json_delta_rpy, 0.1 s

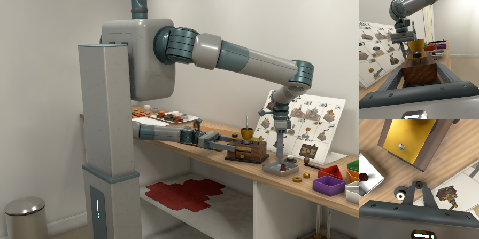R 625 -215 16, 0 0 -100, 72 69 0, 23. L 492 -78 58, 39 -92 -8, -92 -39 0, 100. Base. Camera -842 -1400 607, 59 78 -22, 79 -61 -3

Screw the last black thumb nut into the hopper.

{"right": {"position": {"x": 0.0, "y": -0.4, "z": 5.4}, "rotation": {"roll": 0.0, "pitch": 0.0, "yaw": 1.8}, "grip": 0.08}, "left": {"grip": 0.70}}
